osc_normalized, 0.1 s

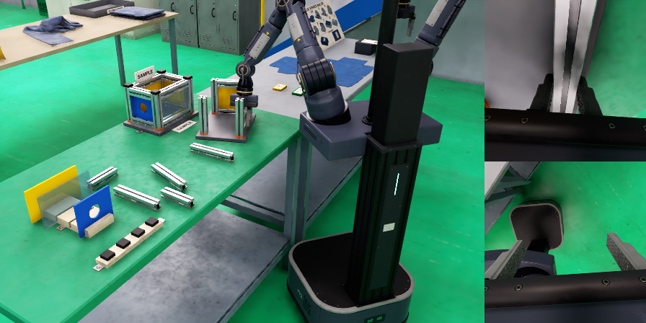R 333 -296 351, 0 0 -100, 0 -100 0, 110. L 313 402 38, -23 12 -97, -47 -88 0, 30. Base. Camera -1457 961 888, 83 -26 -49, -30 -95 0

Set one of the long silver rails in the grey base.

[0.000, 0.000, 0.000, 0.000, 0.000, 0.000, -1.00, 0.000, 0.000, 0.000, 0.000, 0.000, 0.000, 0.19, 0.000, 0.000, 0.000]
